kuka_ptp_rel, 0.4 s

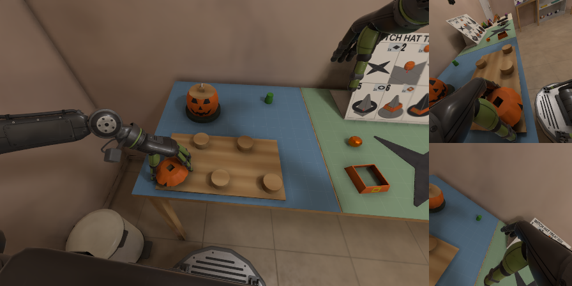R joints 87 43 -49 104 -116 106 -134, 511 -217 296, 0 0 -100, 100 0 0, 96, tips 15 -12 123, 21 106 124, 4 106 125, -13 107 122, -28 104 102. L joints 87 71 -107 121 110 -41 -25, 344 177 30, -21 -14 -97, -44 90 -4, 89, tips 15 10 124, 21 -102 126, 4 -88 125, -12 -90 122, -28 -92 108. Torso joints 331. Base. Camera 96 12 512, 61 9 -79, 15 -99 0

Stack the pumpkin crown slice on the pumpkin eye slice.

L: PTP_REL {A1 0.00, A2 -0.04, A3 -0.01, A4 -0.06, A5 0.03, A6 -0.07, A7 0.00}
L: GRIP(76.9)
L: SET_thumb({thumb_x 0.0, thumb_y 14.0, thumb_z -3.8})
L: SET_index({index_x 1.2, index_y -8.7, index_z -2.4})
L: SET_middle({middle_x -0.4, middle_y -5.6, middle_z 0.7})
L: SET_ring({ring_x 0.0, ring_y -1.1, ring_z 0.0})
L: SET_little({little_x 0.0, little_y -1.0, little_z -0.6})
